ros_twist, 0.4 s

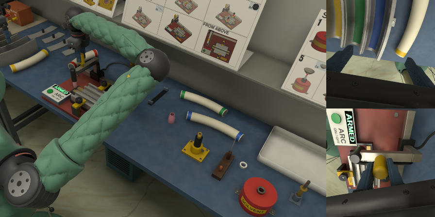R 621 160 203, 0 0 -100, 95 31 0, 28. L 507 652 167, 0 0 -100, 0 -100 0, 110. Camera -112 -808 992, 62 40 -68, 60 -79 8

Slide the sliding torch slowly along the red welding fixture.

right_twist: {linear: {x: 0.000, y: -0.006, z: 0.000}, angular: {x: 0.00, y: 0.00, z: 0.00}}
right_gripper: {position: 0.022}
left_twist: {linear: {x: 0.000, y: 0.000, z: 0.000}, angular: {x: 0.00, y: 0.00, z: 0.00}}
left_gripper: {position: 0.110}
